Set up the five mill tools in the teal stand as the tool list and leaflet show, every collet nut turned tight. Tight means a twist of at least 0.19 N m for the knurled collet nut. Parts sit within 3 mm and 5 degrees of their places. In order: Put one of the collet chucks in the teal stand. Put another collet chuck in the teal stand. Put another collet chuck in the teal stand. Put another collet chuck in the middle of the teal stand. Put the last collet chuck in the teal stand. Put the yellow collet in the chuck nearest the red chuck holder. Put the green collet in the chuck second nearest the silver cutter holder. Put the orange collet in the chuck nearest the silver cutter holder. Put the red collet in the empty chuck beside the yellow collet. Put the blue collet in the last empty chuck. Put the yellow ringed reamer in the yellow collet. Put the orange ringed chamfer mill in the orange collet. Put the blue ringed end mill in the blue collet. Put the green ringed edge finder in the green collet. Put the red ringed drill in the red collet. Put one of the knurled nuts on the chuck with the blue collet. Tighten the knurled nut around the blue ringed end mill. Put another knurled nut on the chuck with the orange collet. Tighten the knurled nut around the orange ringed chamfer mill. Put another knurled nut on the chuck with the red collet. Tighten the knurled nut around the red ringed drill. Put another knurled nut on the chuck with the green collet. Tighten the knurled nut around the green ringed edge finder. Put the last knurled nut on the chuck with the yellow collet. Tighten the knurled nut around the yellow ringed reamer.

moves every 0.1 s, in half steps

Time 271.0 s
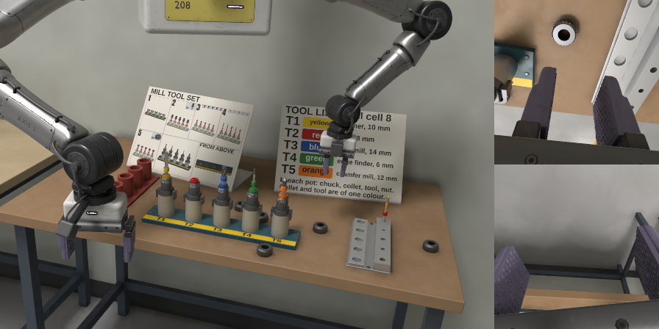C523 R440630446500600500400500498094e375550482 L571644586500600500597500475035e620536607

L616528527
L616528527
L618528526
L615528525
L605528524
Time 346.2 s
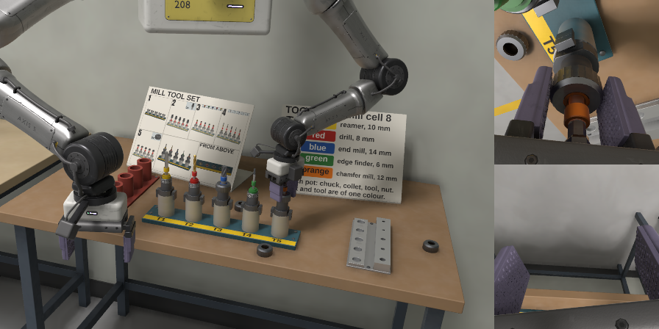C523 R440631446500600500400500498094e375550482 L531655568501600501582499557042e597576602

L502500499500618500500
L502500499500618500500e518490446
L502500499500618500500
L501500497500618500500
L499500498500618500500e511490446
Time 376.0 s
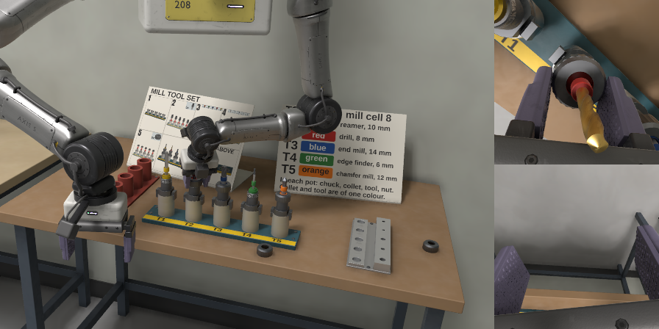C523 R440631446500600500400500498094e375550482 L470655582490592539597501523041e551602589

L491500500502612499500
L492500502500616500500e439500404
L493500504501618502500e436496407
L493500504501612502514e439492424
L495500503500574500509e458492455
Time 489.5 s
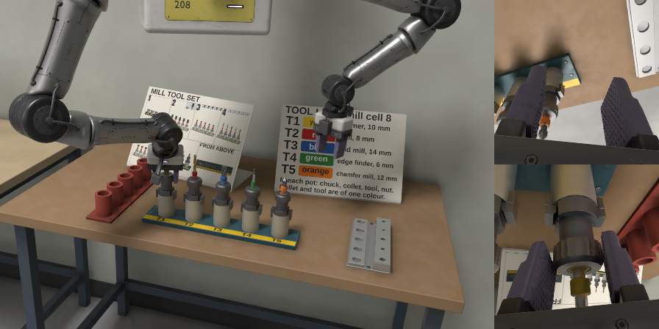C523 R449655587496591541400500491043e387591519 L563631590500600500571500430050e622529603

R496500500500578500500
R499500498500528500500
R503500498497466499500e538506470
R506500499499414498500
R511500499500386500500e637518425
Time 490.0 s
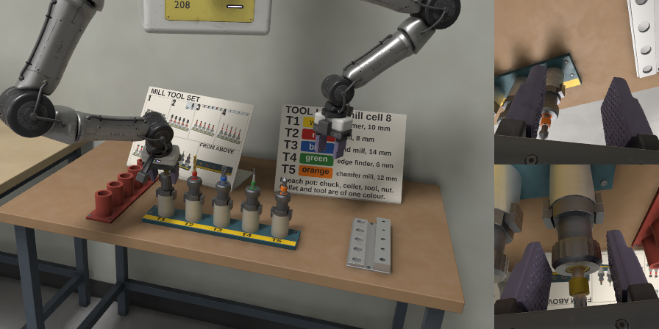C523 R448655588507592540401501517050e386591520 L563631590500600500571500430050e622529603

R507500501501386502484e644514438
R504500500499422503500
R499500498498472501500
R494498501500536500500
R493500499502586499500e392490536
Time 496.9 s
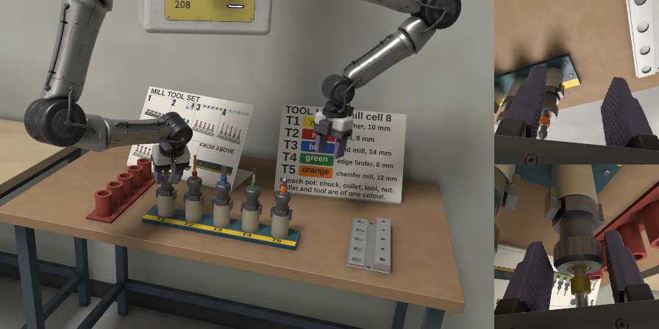C523 R450655587483591537409501458043e402593514 L564630590500600500571500430050e622529602

R496500500500538500500
R494500501500584500500e399490541
R493500504500610500500
R493500504500610500508
R496500500500576500500e421482556
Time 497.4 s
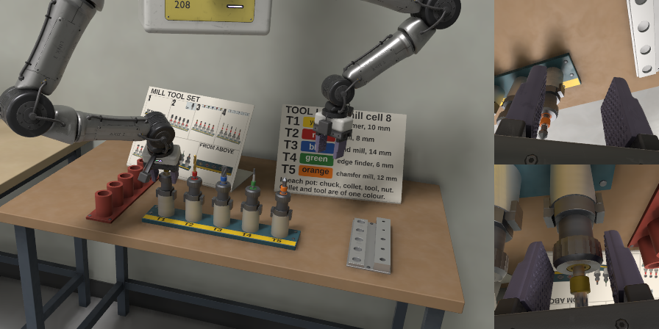C523 R449655587505591540401500513047e379590526 L563631590500600500571500430050e622529602

R499500498499528498500
R507500496499466498500
R507500501500418500500e589520438
R509500500500392500500
R506500499500390500484e630516438
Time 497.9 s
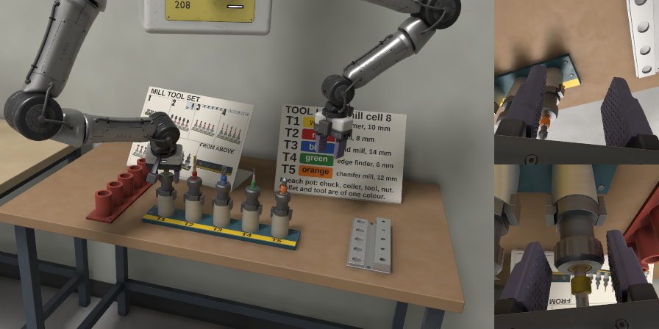C523 R449655587496592540401501488050e390592519 L563631590500600500571500430050e622529603

R503500501501424502500
R500500500501474502500
R494500501501536502500
R494500501500584500500e400490538
R494500501500608500500
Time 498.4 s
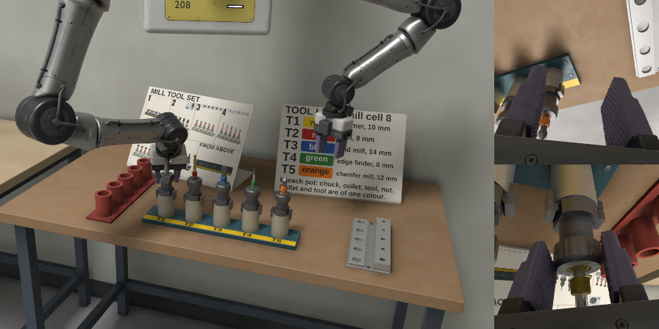C523 R449655587494591540401500484042e392592518 L563631590500600500571500430050e622529603

R493500499500608500508e381478574
R496500500500574500500
R499500498500528500500
R503500498499468498500
R506500499499418498500e588518437
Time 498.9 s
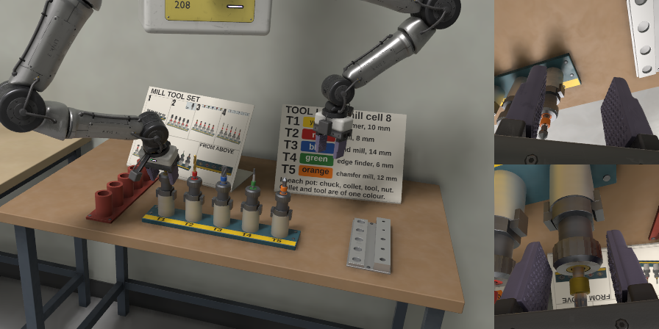C523 R448655587513591539405500532050e378589526 L563631590500600500571500430050e622529603

R509500500500392500500
R508500498498392501484e634516436
R503500501499424503500
R500500500501472502500
R496500500501534502500
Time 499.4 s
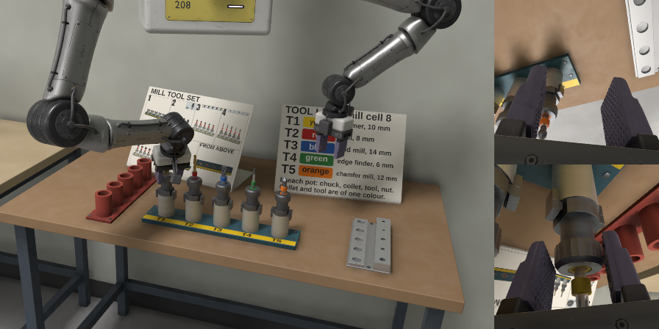C523 R450655587483592537409500457042e402593514 L564631590500600500571500430050e622529603

R494498501500582500500e401490540
R492498502500608500500
R494500501500610500507e379478575
R496500500500576500500
R498500497500528500500
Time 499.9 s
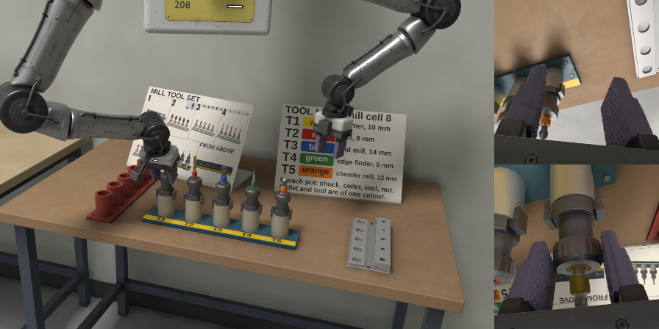C523 R448655588514591538406500533042e376589527 L563631590500600500571500430050e622529603

R502500499500466500500
R506500499498418501500e590518436
R511500499500392500500
R509500500500390500485e634516436
R502500499500426500500
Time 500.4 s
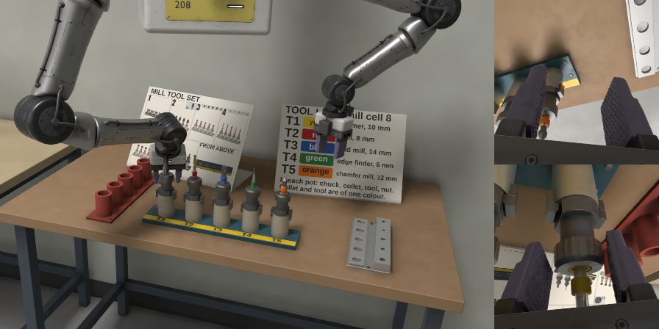C523 R450655588488591539405501469050e397592516 L563631590500600500571500430050e622529602

R501500497500472500500
R496500500501534502500
R494500501500582500500e402490539
R491500500500610500500
R493500499499608498514
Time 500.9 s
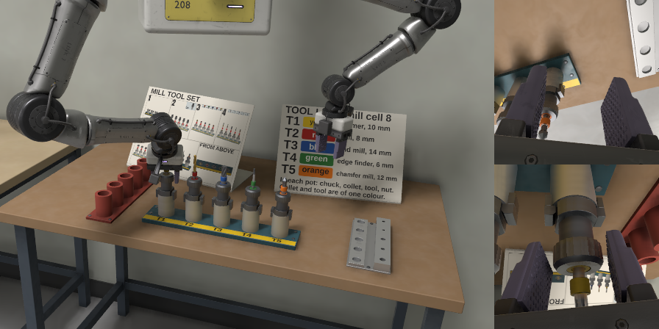C523 R449655587502591541400500504050e385591521 L563631590500600500571500430050e622529603

R496500500499572498500e421484556
R498500501499526498505
R503500498500466500500
R506500499500418500500e590516436
R511500499500392500500
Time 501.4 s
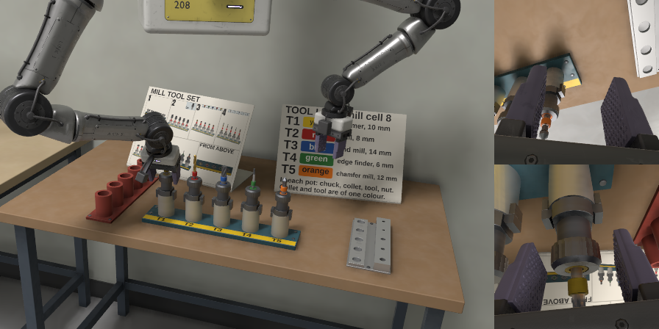C523 R449655587504591540400500508063e384591522 L563631590500600500571500430050e622529603

R509498500500392500472e632516437
R504498503500424500500e596510462
R502500499500472500500
R497500499501534502500
R496500500500584500500e401490540
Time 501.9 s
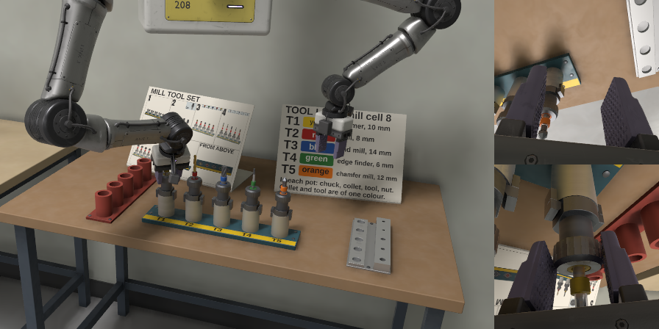C523 R450655587484592537408501460042e399593515 L563631590500600500571500430050e622529603

R494500501500610500500
R493500499500608500508
R496500500500574500500e421482556
R499500498500534500500
hold
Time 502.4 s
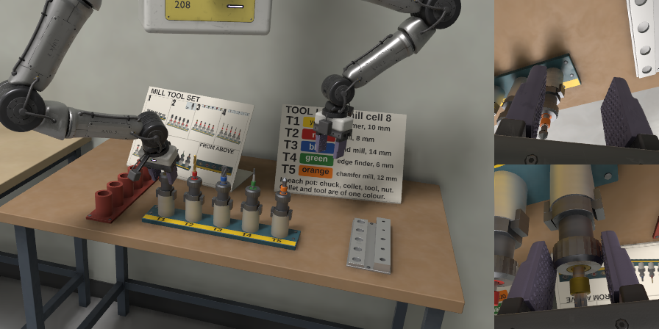C523 R448655587515591538407500536046e376589528 L563631590500600500571500430050e622529602

hold
hold
hold
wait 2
R503500501500456500500
R505500502500412500500e594520434
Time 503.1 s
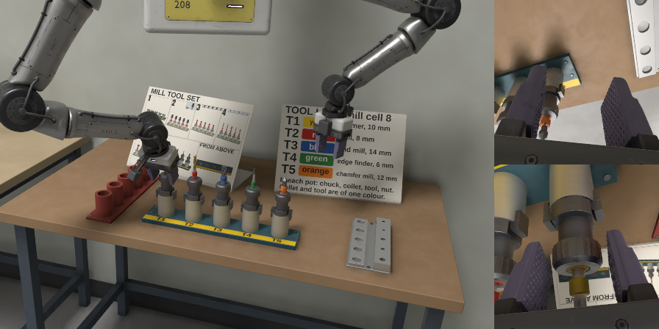C523 R448655588511591539404500527051e378589526 L563631590500600500571500430050e622529602

R511500496499388498500
R506500499500390500484e634516436
R501500502499426503500
R502500499499474503500
R494498501501534502500
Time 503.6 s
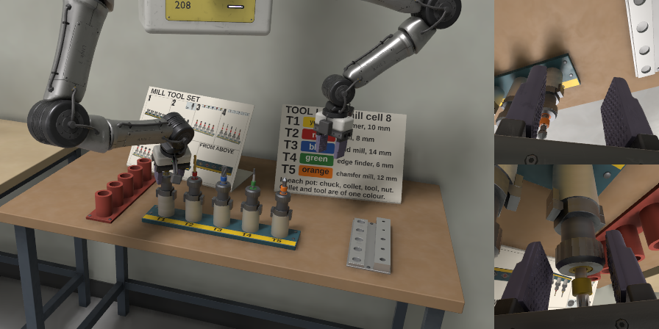C523 R450655587483592536409500458045e402593514 L564630590500600500571500430050e622529603

R493500499502582499500e397488537
R494500501502608499500
R494500501500610500508e379478575
R497500502500576500500
R498500501500528500500
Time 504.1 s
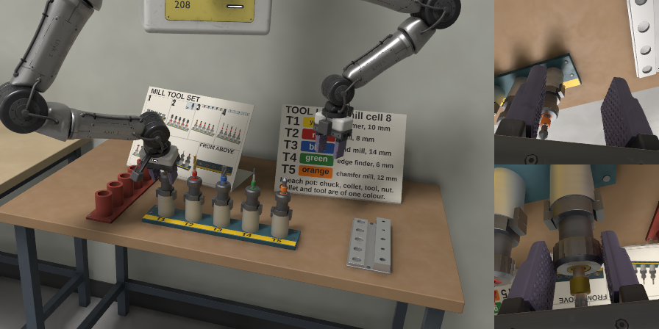C523 R448655587512591539404500529042e377589527 L563631590500600500571500430050e622529602

R502500499497466499500
R507500501499418498500e591518437
R511500499500392500500
R507500496499390503484e636516435
R503500501501426502500e596508462
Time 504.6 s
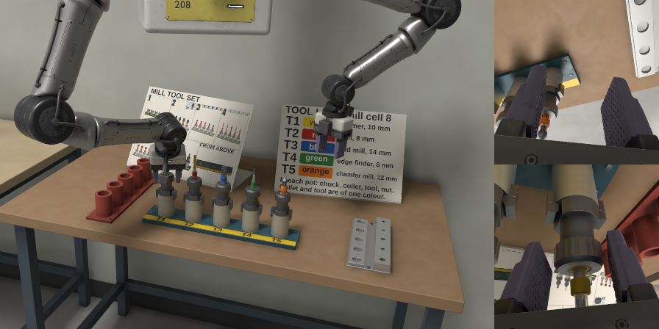C523 R450655587492592539402501478050e398592515 L563631590500600500571500430050e622529602

R502500499500474500500
R496500500501534502500
R496500500500582500500e401492540
R492500502500610500500
R494500501500610500508e376478574
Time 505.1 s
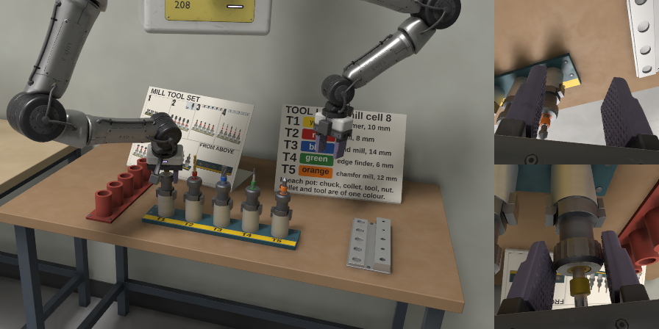C523 R449655587502591540400500504043e386591521 L563631590500600500571500430050e622529603

R496500500500574500500
R499500498500526500500
R503500498499466498500
R509500500499418498500e591518437
R509500500500392500500e627520424
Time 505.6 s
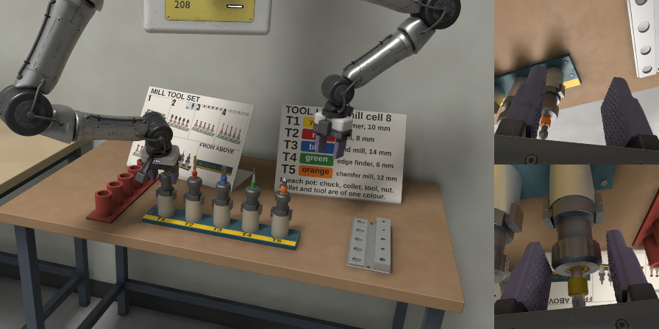C523 R449655588504591540400501508050e384591522 L563631590500600500571500430050e622529602

R508500498499390503484e637516437
R502500499499426503500e592508464
R500500500501474502500
R494500501501534502500
R494500501500582500500e398490539
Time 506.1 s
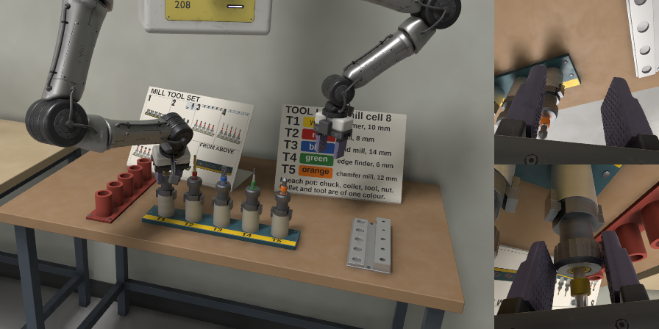C523 R450655587486591538406500466042e399592514 L563631590500600500571500430050e622529602

R492500502500608500500
R494500501500610500507e376480574
R496500500499574498500
R498500501499528498500
R502500499500468500500
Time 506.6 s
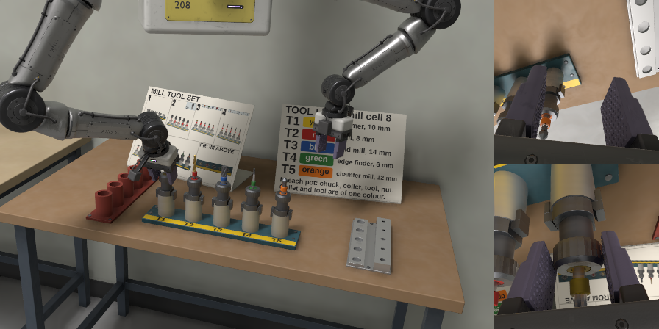C523 R448655587515591538406501534046e376589527 L563631590500600500571500430050e622529603

R506500499500418500500e592516435
R511500499498392501500
R508500498498392501485e635516438
R503500501501426502500
R501500497501472502500
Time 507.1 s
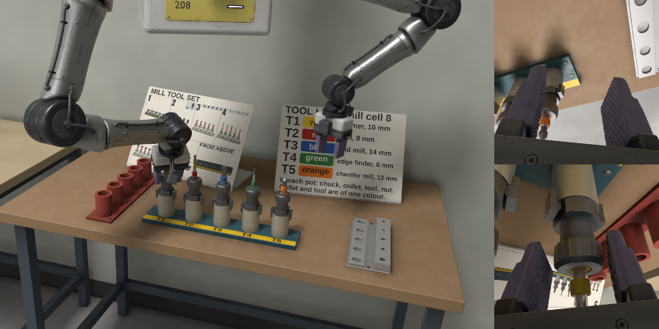C523 R450655587484592537409501459046e402593513 L564631590500600500571500430050e622529603

R496498500501534502500
R494498501500582500500e400490538
R493500504500608500500
R493500504500610500508e377478576
R496500500500576500500
